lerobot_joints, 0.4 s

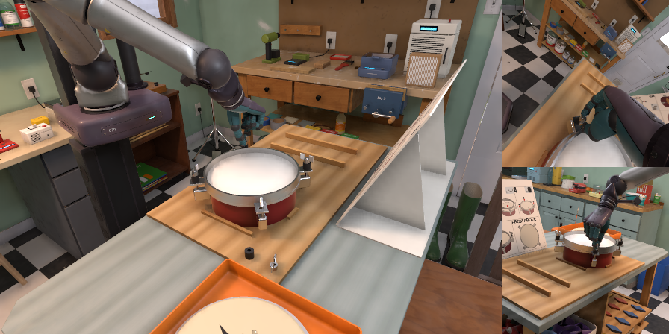R joints 30 49 56 100 -2 47 -87, 460 185 110, -1 0 -100, -23 97 0, 2, tips 8 35 123, 16 59 124, 7 45 63, -10 43 56, -22 42 51. Torso joints 753. Base. Camera 1039 -318 469, -64 58 -50, 69 72 -5
{"j1.pos": 30.0, "j2.pos": 48.7, "j3.pos": 56.4, "j4.pos": 99.9, "j5.pos": -2.0, "j6.pos": 47.4, "j7.pos": -87.1, "grip.pos": 2, "thumb_x.pos": 7.9, "thumb_y.pos": 34.8, "thumb_z.pos": 122.9, "index_x.pos": 16.3, "index_y.pos": 58.6, "index_z.pos": 124.2, "middle_x.pos": 6.6, "middle_y.pos": 45.0, "middle_z.pos": 62.6, "ring_x.pos": -9.6, "ring_y.pos": 42.9, "ring_z.pos": 55.7, "little_x.pos": -21.8, "little_y.pos": 41.5, "little_z.pos": 50.6, "t1.pos": 753.4, "forward.pos": 0.0, "left.pos": 0.0, "turn_left.pos": 0.0}

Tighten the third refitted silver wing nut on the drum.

{"j1.pos": 31.8, "j2.pos": 42.8, "j3.pos": 54.8, "j4.pos": 107.4, "j5.pos": 3.1, "j6.pos": 33.4, "j7.pos": -76.7, "grip.pos": 0, "thumb_x.pos": 15.7, "thumb_y.pos": 44.4, "thumb_z.pos": 120.8, "index_x.pos": 17.0, "index_y.pos": 50.0, "index_z.pos": 121.3, "middle_x.pos": 6.5, "middle_y.pos": 45.0, "middle_z.pos": 62.5, "ring_x.pos": -9.8, "ring_y.pos": 42.5, "ring_z.pos": 55.8, "little_x.pos": -21.5, "little_y.pos": 41.5, "little_z.pos": 50.5, "t1.pos": 753.4, "forward.pos": -0.2, "left.pos": -0.1, "turn_left.pos": 0.0}
